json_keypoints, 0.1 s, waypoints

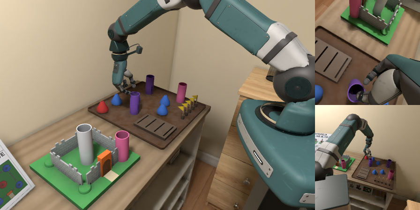R 489 -378 135, -49 -37 -79, 51 60 -61, 9, tips 15 30 125, 16 64 126, 6 44 74. Base. Camera 402 454 557, -4 -86 -51, -100 -1 9
{"arm": {"points": [548.1, -332.9, 229.9, 481.6, -386.6, 144.4, 496.8, -368.8, 126.5], "thumb": [15.1, 29.6, 124.5], "index": [15.5, 64.2, 125.7], "middle": [6.5, 43.7, 74.5]}, "base": [0.0, 0.0, 0.000]}

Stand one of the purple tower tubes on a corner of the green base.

{"arm": {"points": [548.2, -330.6, 230.7, 481.6, -383.4, 144.7, 496.5, -366.7, 127.6], "thumb": [15.2, 29.6, 124.5], "index": [15.4, 64.1, 125.7], "middle": [6.2, 43.8, 73.1]}}
